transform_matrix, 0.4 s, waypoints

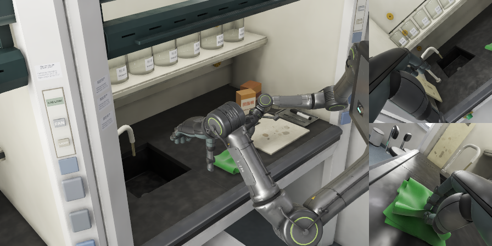R 527 -428 46, 25 25 -93, 67 65 36, 1, tips 18 49 145, 25 66 148, 5 69 148, -15 66 145, -33 68 130. L 686 203 426, 15 -20 -97, -55 80 -25, 114, tips 18 13 147, 25 -124 148, 5 -125 149, -15 -125 145, -33 -123 122. Camera 622 1296 1117, 8 -88 -47, -100 -7 -5
right matrix: -0.702 0.665 0.255 0.527 0.712 0.655 0.253 -0.428 0.002 0.359 -0.933 0.046; gripper: 0.001; thumb: 0.018 0.049 0.145; index: 0.025 0.066 0.148; middle: 0.005 0.069 0.148; ring: -0.015 0.066 0.145; little: -0.033 0.068 0.130
left matrix: -0.819 -0.554 0.150 0.686 -0.573 0.796 -0.195 0.203 -0.011 -0.246 -0.969 0.426; gripper: 0.114; thumb: 0.018 0.013 0.147; index: 0.025 -0.124 0.148; middle: 0.005 -0.125 0.149; ring: -0.015 -0.125 0.145; little: -0.033 -0.123 0.122

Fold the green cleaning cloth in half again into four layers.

right matrix: -0.692 0.670 0.269 0.523 0.722 0.640 0.263 -0.430 0.004 0.376 -0.927 0.032; gripper: 0.000; thumb: 0.019 0.051 0.145; index: 0.025 0.065 0.147; ring: -0.015 0.065 0.145
left matrix: -0.819 -0.553 0.150 0.686 -0.573 0.796 -0.195 0.203 -0.011 -0.246 -0.969 0.426
